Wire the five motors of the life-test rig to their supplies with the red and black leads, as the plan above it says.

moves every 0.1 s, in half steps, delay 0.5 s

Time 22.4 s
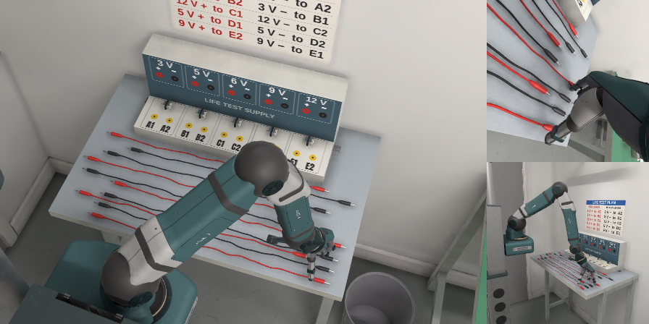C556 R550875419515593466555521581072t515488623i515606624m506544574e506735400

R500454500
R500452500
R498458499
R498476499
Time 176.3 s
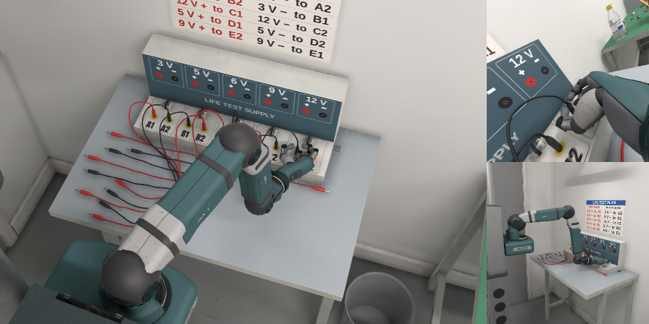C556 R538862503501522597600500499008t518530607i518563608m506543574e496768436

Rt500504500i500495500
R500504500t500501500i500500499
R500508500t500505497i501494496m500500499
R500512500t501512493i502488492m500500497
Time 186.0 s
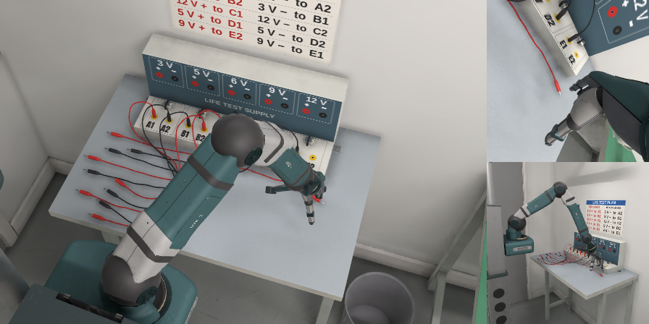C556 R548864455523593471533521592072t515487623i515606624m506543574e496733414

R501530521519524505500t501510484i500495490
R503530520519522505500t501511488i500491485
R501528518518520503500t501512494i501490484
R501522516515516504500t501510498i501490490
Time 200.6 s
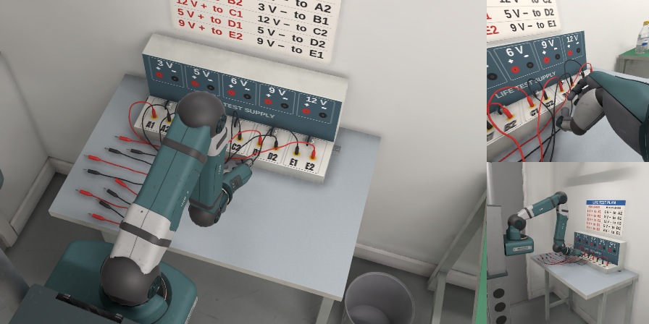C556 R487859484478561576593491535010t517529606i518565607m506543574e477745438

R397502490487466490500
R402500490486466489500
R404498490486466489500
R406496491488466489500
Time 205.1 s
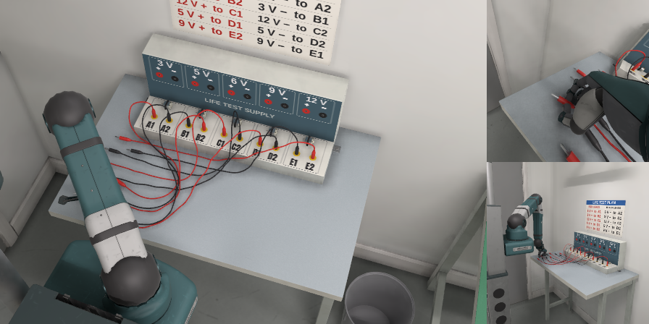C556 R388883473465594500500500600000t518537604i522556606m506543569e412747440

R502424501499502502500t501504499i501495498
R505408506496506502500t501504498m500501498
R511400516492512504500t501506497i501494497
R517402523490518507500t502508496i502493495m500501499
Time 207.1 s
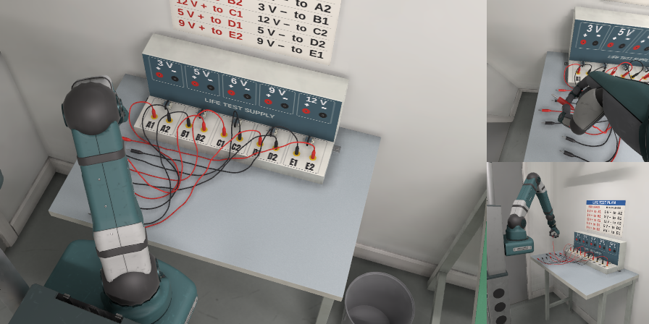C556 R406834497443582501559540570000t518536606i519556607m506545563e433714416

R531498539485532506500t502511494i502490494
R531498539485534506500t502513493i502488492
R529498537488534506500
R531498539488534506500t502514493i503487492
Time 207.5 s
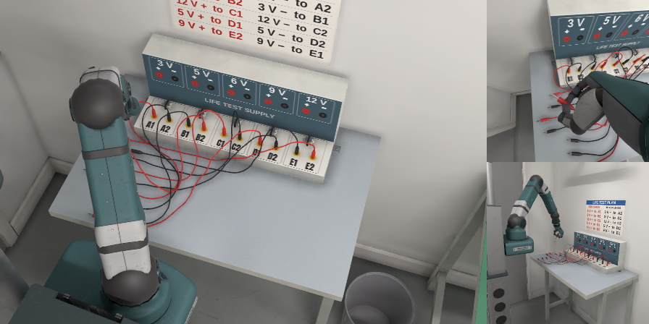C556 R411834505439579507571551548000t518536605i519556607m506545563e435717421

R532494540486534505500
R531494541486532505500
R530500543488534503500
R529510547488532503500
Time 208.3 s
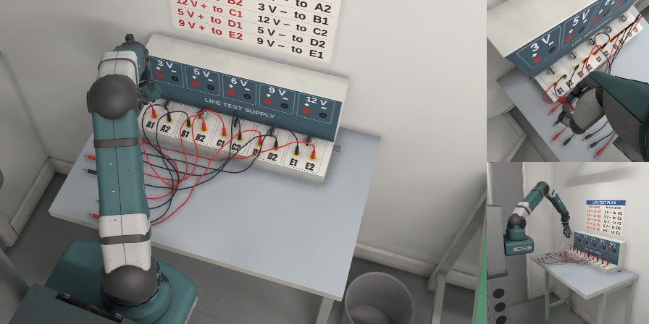C556 R425832523439576522578563498000t519537605i519556607m506545563e439727432

R508530519
R506520512t501511494i502489493
R502512507t501507497i502492496
Rt500505498i500493497
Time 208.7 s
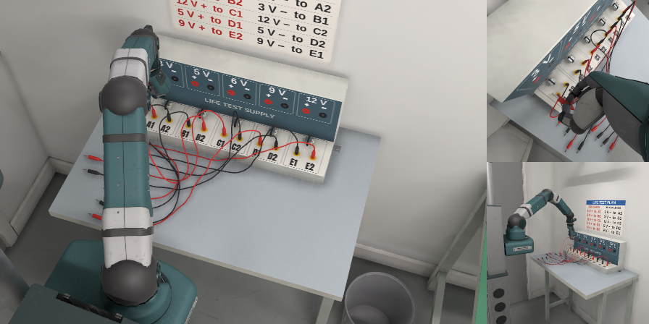C556 R431839534443577528575563478000t519537606i519556607m506545563e441739442

Rt501506497i497493496
Ri499493496
Ri500494496
hold
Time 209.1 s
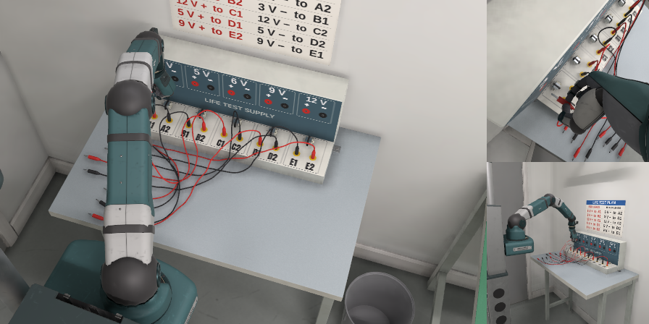C556 R432845538444577529574563477000t519537606i523556608m506545563e441747447

hold
hold
hold
R506498512512502501500
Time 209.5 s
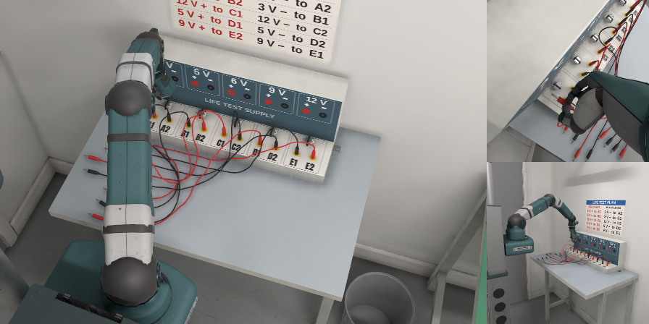C556 R432845538444577529574563477000t518536606i519556608m506545563e441748447

R509498522522504501500
R507498520
R505500514
R504500511
R504500508503500500500
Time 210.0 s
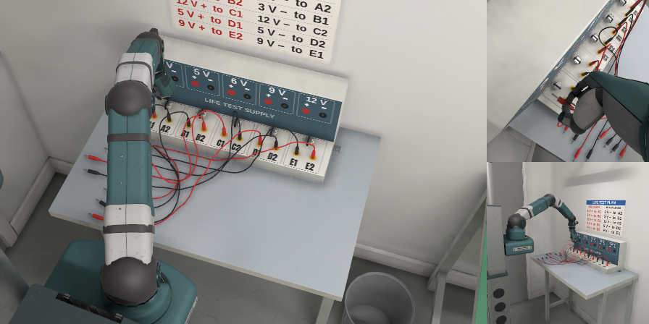C556 R432845539444577530574563477000t518536606i519556608m506545563e441748447

R502498507
R502498504500500500500
R502500504
hold
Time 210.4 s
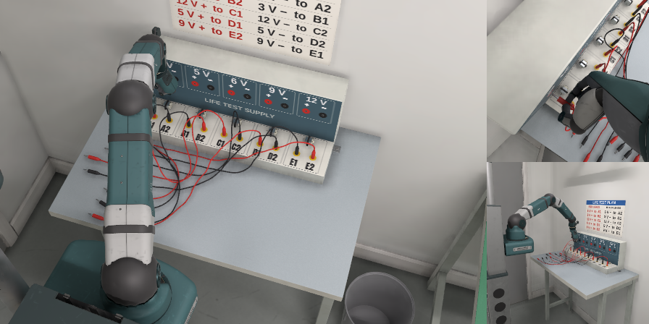C556 R434845543444574537574565481000t518536606i519556608m506545563e442747447

R502500501i501493496
Rt502508496i502491495
Rt502510495i502490494
Rt502511494i502489493
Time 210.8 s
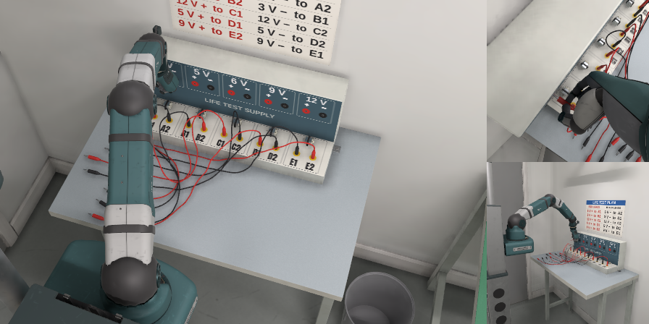C556 R434845544444574537574565482000t518536606i519556608m506545563e442748447

Rt502513493i503488492
Rt502514492i503486491
hold
Rt502512493i503488492
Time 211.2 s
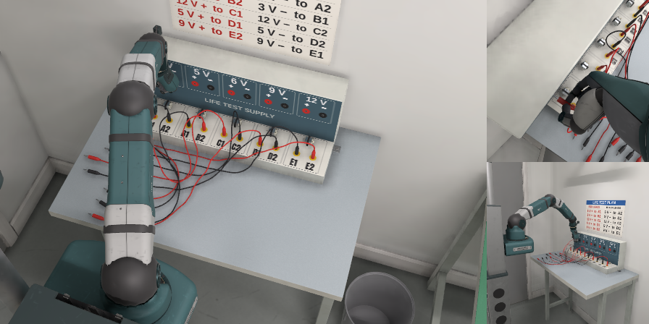C556 R434845544444574538574565482000t518536606i519556608m506545563e442748447

R502500501500502500500t502508496i502491495m500500499
R502500507499506502500t502507497i502492496
R503502515496510502500t501507497i501493496
R502502514496508502500t500503499i500497499m500500501
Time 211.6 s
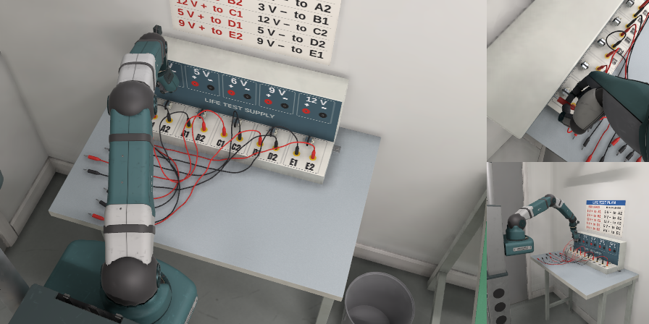C556 R434845544444574538574565482000t518537606i519556608m506545563e442748447

R500500503t500499500i499501500m500500501
R497500488t501497501i500503500
R491502476t501495501i499505499
R491500478
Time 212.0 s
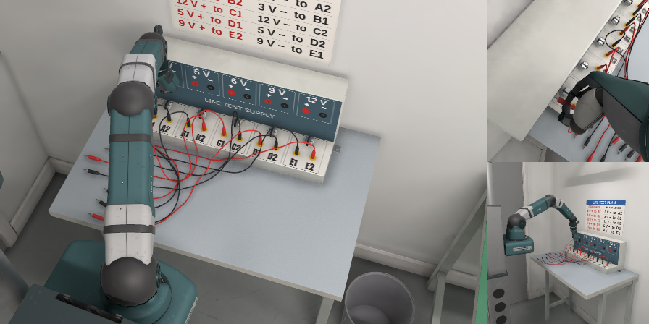C556 R435845545445574539573565480000t518536606i519556608m506545562e442749447

Rt500504500i501495500m500498512
Ri501495500
R500500503i501495500
Ri500495500
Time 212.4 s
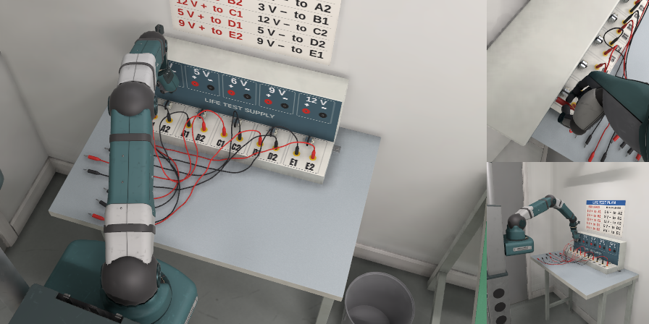C556 R434845544445574539572566477003t518534607i518558608m506545563e442749448

Rt500499498i500498499
R502500501t500505495i501493495m500500498
R500500503t501512492i502489492m500500497
R502500504t502514492i503487492m500500497
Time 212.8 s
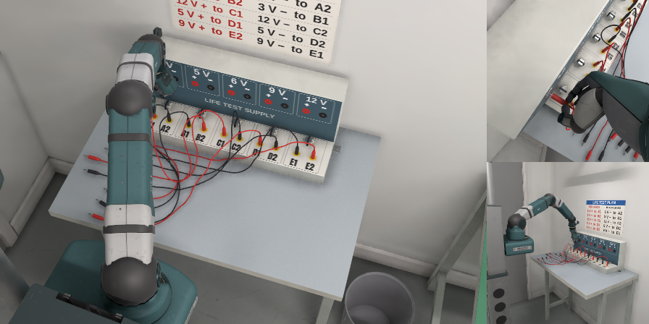C556 R434845542445574539572566477000t518536607i519556608m506543573e442747447

R504498508t502515492i503486491m500500497
R506498515t502517490i502483489m500500497
R507500518m500500497
R509498522m500500497
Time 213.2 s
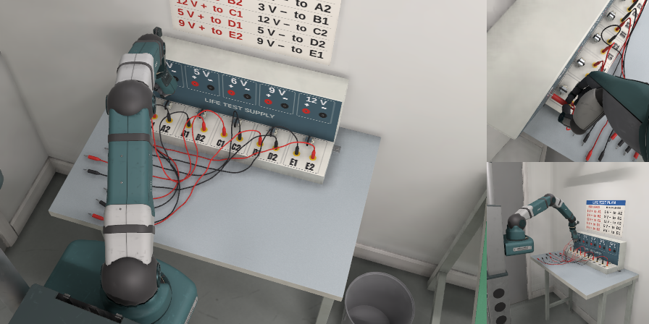C556 R434845542445574539572566477000t518536605i519554607m507543573e442747447

R507498523t504517489i504483488m500500497
hold
R505498519t505517490m500500498
Rt505512494i503488492m499500500
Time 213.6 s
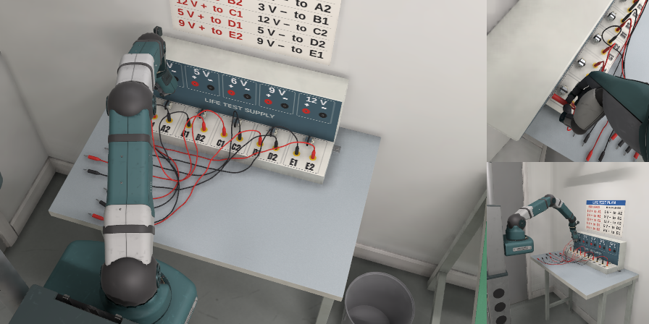C556 R434845543445574539572565477000t516537606i519554608m507543569e442748447

R505498514t504501499i500501497m500500502
R504498511t503493501i499510499m500500507
R502500507t503490501i498512500
R498502493t502491501i498511501
R494500485t501494501i499504501m500500502
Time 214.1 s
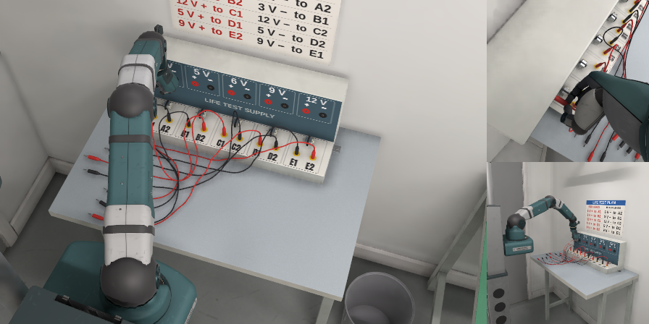C556 R434845545445574539572565476000t514538605i519554608m507543566e442751448

R493500490t500498500m500500502
R497500498t500501500i500499500
hold
Rt500501500
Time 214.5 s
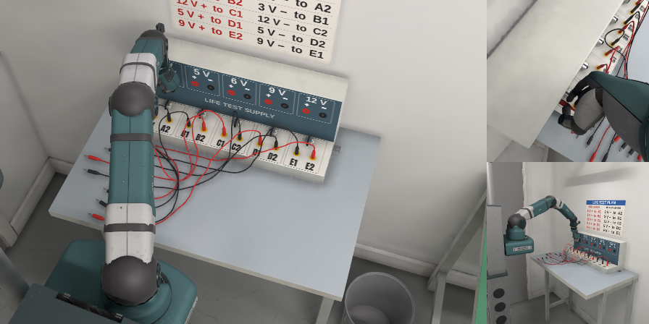C556 R435845546445574540572566477006t517532606i518562607m506543571e443751448

hold
R503500500
hold
hold
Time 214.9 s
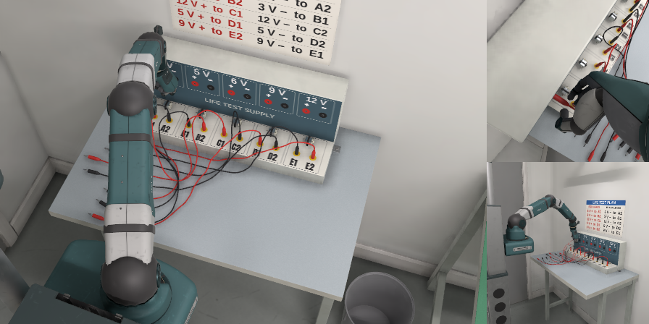C556 R434845544445574539572566477013t517527607i517566608m506543574e442749448

R508486489500502500500
R513470477t500502499i500497499m500500499
R499456462500500500500t500500499i500499500m500501500
R476450449500494500500t500503499i500497499m500500499
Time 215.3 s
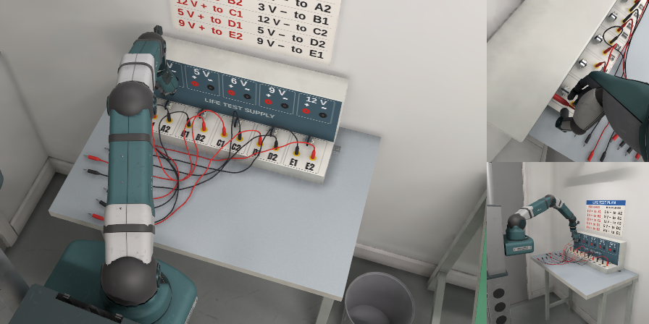C556 R434845544445574539572566477012t517528607i517566608m506543574e442749448

R448454440501486498500t500500501i500500501m500500501
R433466436504476498500
R442486438505470496500t500499500i500501500
R458502440508466496500
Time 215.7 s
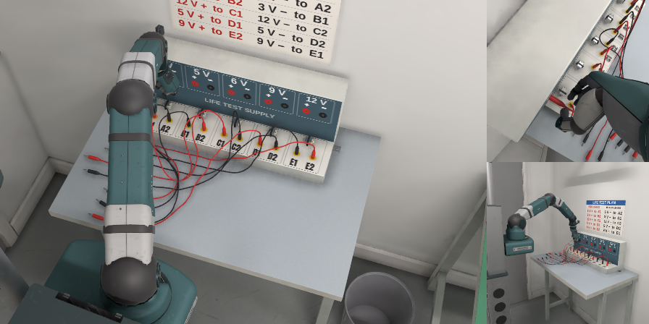C556 R436842542446574540572566476012t517528607i517566608m506543574e443745445

R471510445512464494500
R479514449512464494500
R482518451510466493500
R485520453512466491500
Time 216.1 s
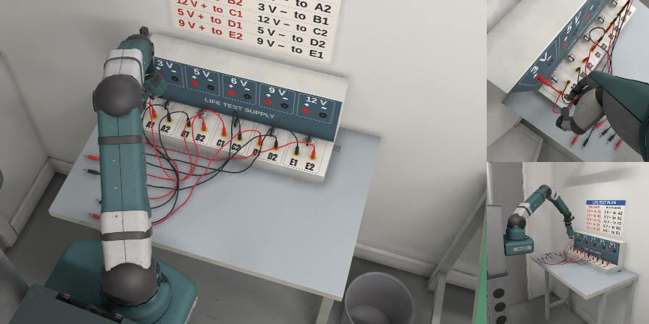C556 R426833529442573536574566485010t517529607i518565608m506543574e439731436

R486520452513466493500
R486518449513466493500
R485520451513466490500
R485520453513466490500
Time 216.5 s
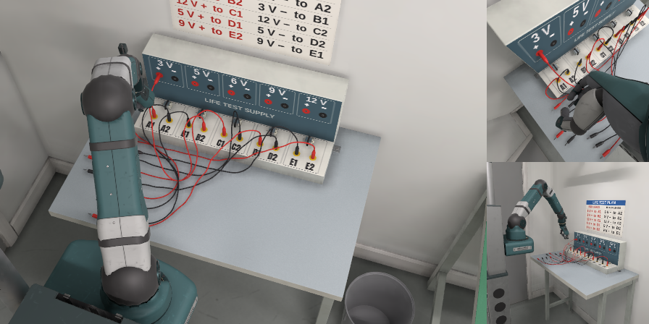C556 R419835517437574526578562510011t517529606i518565608m506543574e437723429

R484520455513468490500
R484520455513468490500
R484520455513466490500
R485518453514466488500
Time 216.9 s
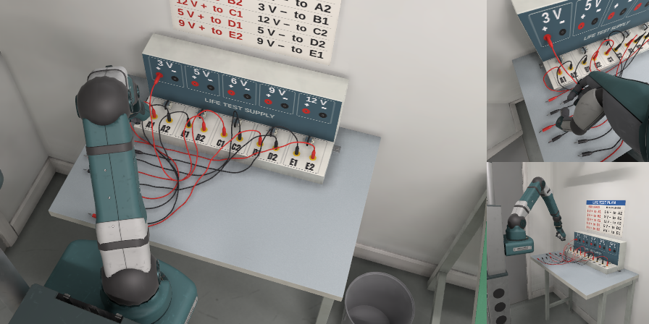C556 R416839506437576517575555536011t517529606i518565608m506543574e436719425

R482516454514468488500
R482516454514468488500
R481516455513468487500
R481516455513468487500
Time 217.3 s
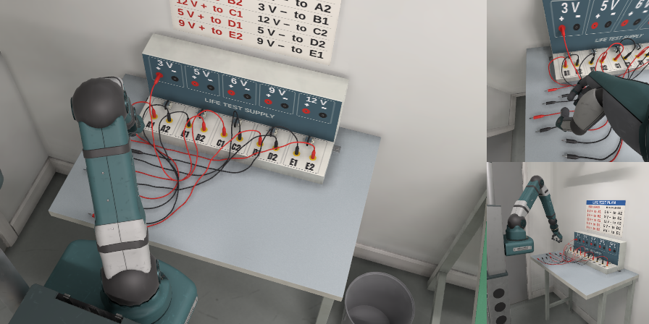C556 R412844495440580508566543561011t517529606i518565608m506543574e434717422

R482516454514468488500
R482516454514468488500
R482518454514468488500
R481522453515470487500
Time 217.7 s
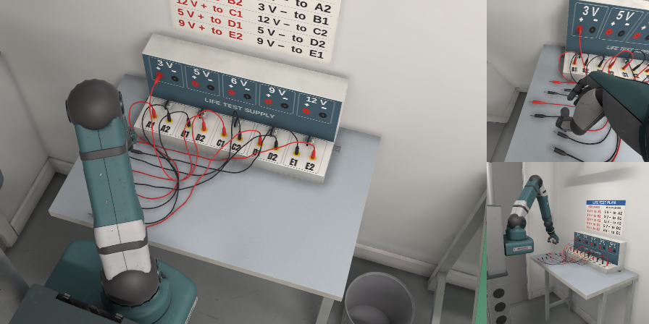C556 R409847486446584503554532578011t517529606i518565608m506543574e433717421

R484534452515470487500
R485548453515470487500
R489566459513476490500
R491576466509482492500
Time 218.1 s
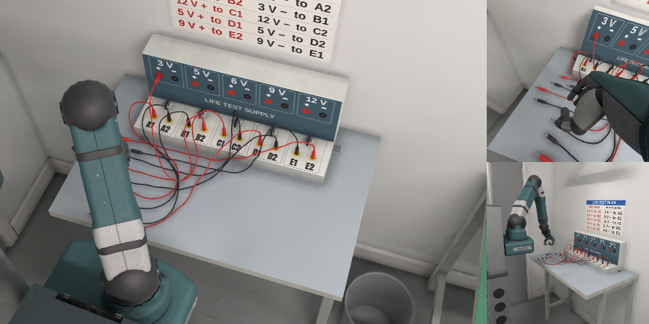C556 R406851476454589500536518592011t517529606i518565608m506543574e430717421

R494574478505490496500
R498562489501496498500
R500544493
R501526496
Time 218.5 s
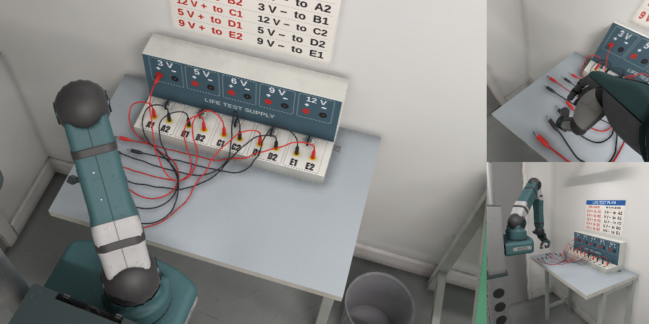C556 R404858466464593501515504599011t517529606i518565608m506543574e425722425

R500512497
R498504499
hold
hold
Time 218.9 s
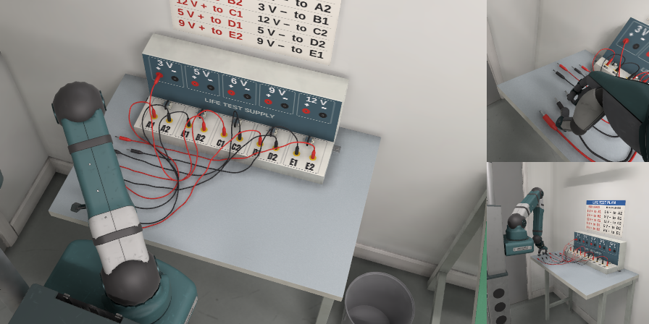C556 R403874461468595502506500600011t517529606i518565608m506543574e419737437

hold
R503492500t499489501i499512500
R503480500t498485509i498521513
R502468497497502500500t499479516i498531518
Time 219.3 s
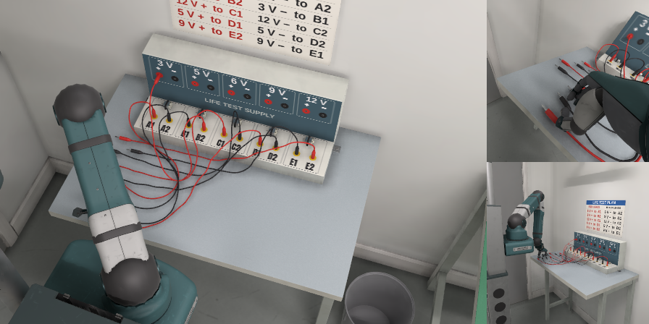C556 R402878461467595502506500600011t517529606i518565608m506543574e418741439

R500462493492504501500t498470515i499527513
R503464487483506499500t500474508
R503472482477508497500i501507499
R505486484477508497500t500494499i500503499
R504500485480508497500
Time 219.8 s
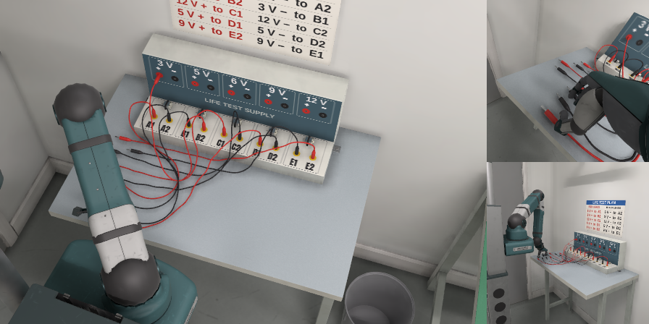C556 R403876461468595502506500600025t517520609i516576612m506543574e419739438

R500516493487504497500
R498528499
R498526499
R500520500
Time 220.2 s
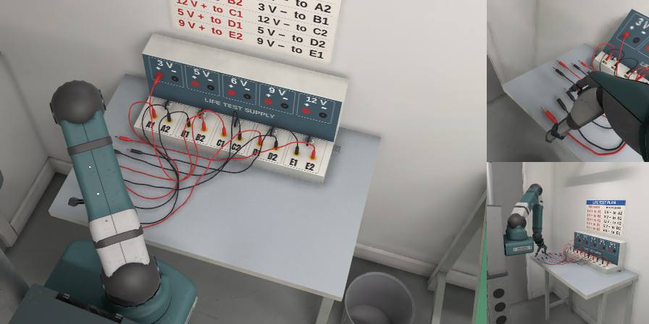C556 R403868458467594493510511599069t516490624i515604624m506543574e421729430

R501518498
R502516501
R506508509
R511500516500500497500
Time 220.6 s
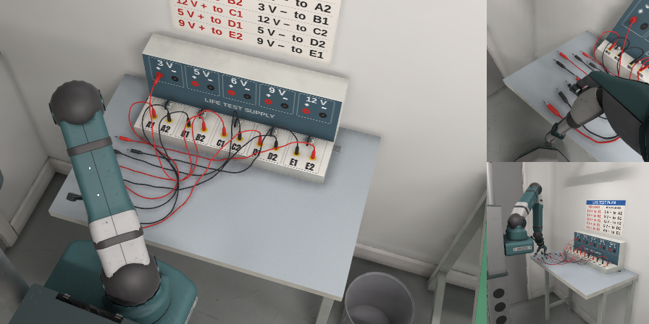C556 R403871455468594484514521597072t516488623i515605624m506543574e421729431

R512498517500500497500
R512498517500500497500
R514500518500500497500
R512500517500498497500
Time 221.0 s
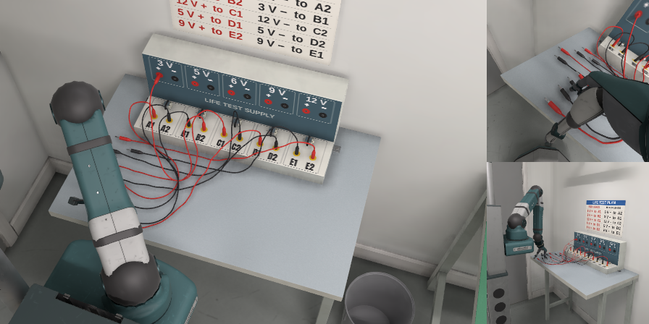C556 R403875455468594484514521597072t516488623i515605624m506543574e420733434

R509496512500498497500
R504490505
R502474501
R501458498
